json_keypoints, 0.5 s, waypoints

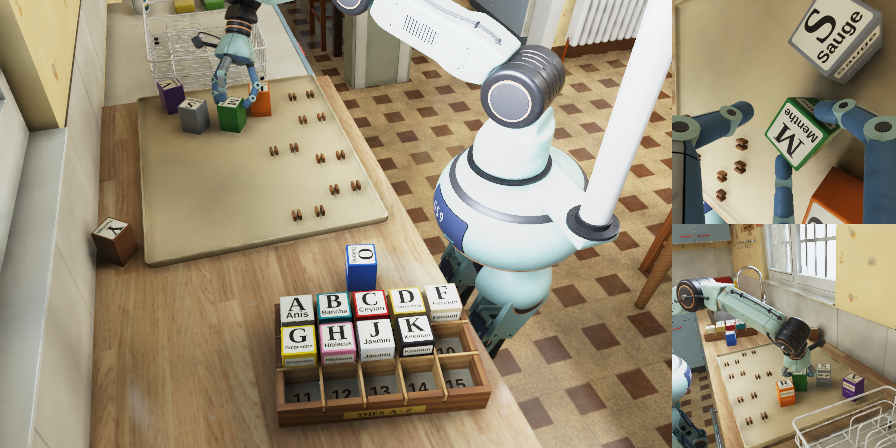R 494 -410 85, 31 56 -77, -37 -67 -64, 62, tips 0 -39 146, 34 19 146, -34 19 146. Base. Camera 577 780 764, -21 -70 -68, -96 28 0
{"arm": {"points": [456.7, -477.7, 176.5, 509.7, -382.9, 111.0, 479.1, -437.7, 58.3], "thumb": [0.0, -38.9, 146.0], "index": [34.0, 19.2, 146.0], "middle": [-34.0, 19.1, 146.0]}, "base": [0.0, 0.0, 0.000]}

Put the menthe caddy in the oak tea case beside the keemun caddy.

{"arm": {"points": [455.8, -481.0, 177.3, 506.0, -391.2, 107.0, 480.9, -436.2, 63.8], "thumb": [0.0, -31.3, 146.7], "index": [30.2, 17.3, 146.1], "middle": [-29.9, 17.3, 146.0]}, "base": [0.0, -0.2, 0.000]}
